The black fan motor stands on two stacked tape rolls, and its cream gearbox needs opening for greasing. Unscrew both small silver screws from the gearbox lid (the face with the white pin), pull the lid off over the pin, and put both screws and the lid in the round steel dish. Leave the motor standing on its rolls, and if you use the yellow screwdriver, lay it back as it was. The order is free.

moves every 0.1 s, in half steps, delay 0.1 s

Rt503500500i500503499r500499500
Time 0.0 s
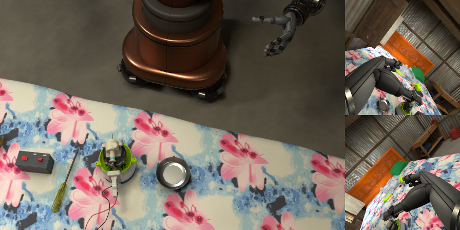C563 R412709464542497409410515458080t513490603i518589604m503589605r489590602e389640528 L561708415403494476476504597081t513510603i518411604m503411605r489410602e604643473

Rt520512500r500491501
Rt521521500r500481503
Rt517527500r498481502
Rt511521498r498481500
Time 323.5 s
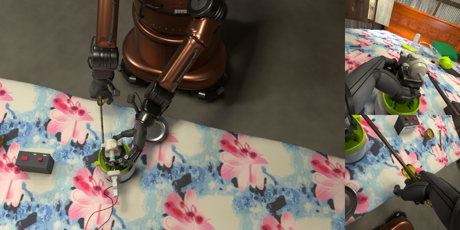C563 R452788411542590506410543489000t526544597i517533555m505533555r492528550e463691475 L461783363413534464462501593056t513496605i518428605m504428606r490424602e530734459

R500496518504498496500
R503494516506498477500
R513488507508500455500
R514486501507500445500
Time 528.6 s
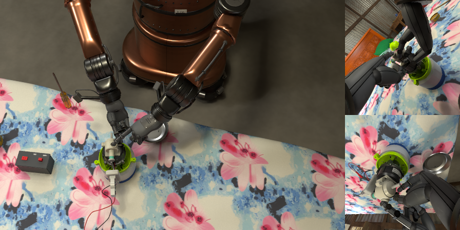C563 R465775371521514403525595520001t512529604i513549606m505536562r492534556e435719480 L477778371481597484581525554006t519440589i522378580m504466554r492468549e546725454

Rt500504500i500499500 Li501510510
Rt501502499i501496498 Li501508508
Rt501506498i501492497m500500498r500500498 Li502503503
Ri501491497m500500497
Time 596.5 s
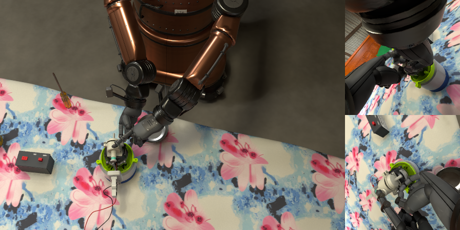C563 R468776367496524403468592523000t514533590i517545591m505537552r492537547e462713473 L477778369477596482580529553004t519440589i522381583m504466554r492468549e545726455

R500496502501500510500i500495497 Li501505505
Rt502503498i501494497 Li501504505
R500496502t501503498
Rt501502498i501495497 Li499505505
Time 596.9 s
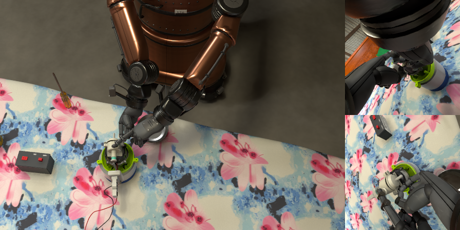C563 R468776367495523403463590523000t514533590i516546591m505537552r492537547e464713473 L478778369478596482580529553005t519440589i524379581m504466554r492468549e545727455

Rt501501499i501496498 Li497506506
Rm500500501r500499501 Li496506506
Li496507507
Li496507507
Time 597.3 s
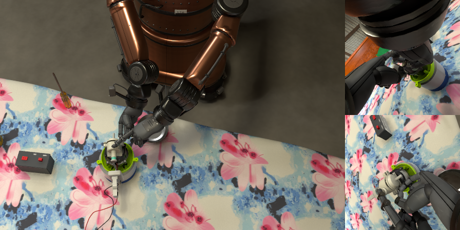C563 R468776368495523403463590523000t514533590i517546592m505537553r492536547e464713473 L478778369478596482580529553005t519440589i522379581m504466554r492468549e545727455

Li497508507
Ri500495497 Li499508507
Li500507507
Li502506507
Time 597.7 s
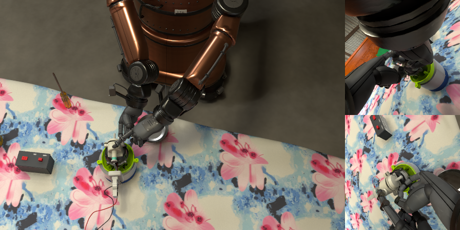C563 R468776368495523403463590523000t515533589i516547592m505537553r492536548e464712473 L478778369478596482580529553004t519440589i521381582m504466554r492468549e545727455

Ri501494496 Li503505506
hold
Li502505505
Ri500496498 Li501504505
Rt500501500i500499500 Li500503504
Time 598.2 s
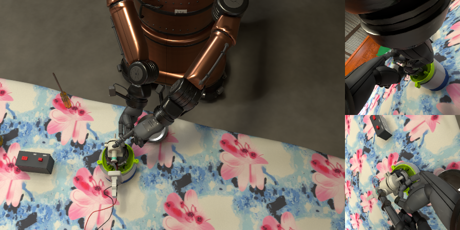C563 R468776368495523403463590523000t515533589i516547592m505537553r492536548e464713473 L478778369478596482580529553005t519440589i524380582m504466554r492468549e545727455

Rt500498500i500502500 Li499503504
Rt500495500i500504499 Li498503503
Rt500496500i500503499 Li498498497
Li498495493
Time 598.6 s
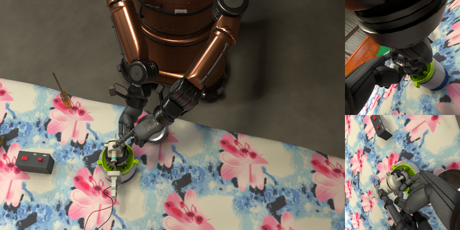C563 R468775368495523403463590523000t515531589i515550592m505537553r492536548e464712473 L478778369478596482580529553005t519440589i523380582m504466554r492468549e545727455

Rt500499501i500502500m500499504r500499503
Rt500499501i500501500m500499506r500498505 Li500495493
Rt500499501m500499506r500498506 Li502496493
Rm500500505 Li502500499
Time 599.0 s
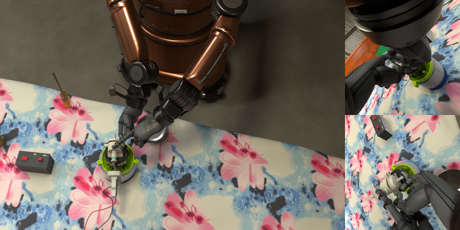C563 R468775368495523403463590523002t515529590i515552592m505536558r492534551e464712473 L478779369479596483580528553007t519440589i521375575m504466554r492468549e544727455

R500500502t500499500r500500503 Li501503504
R501500506500500498500 Li500503504
R501498506499500494500m500500501 Li500501501
R498498504499500486500 Li501498497
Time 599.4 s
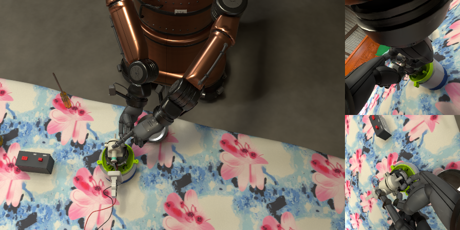C563 R468776368495523403464590523003t515528590i515552592m505536561r492534555e463712473 L478778369479596482580527553006t519440589i522377579m504466554r492468549e544726455

R498500504500500476500 Li502496493
R498500504499500470500
R498498502499500468500 Li502496493
R498498502499500468500 Li500500499
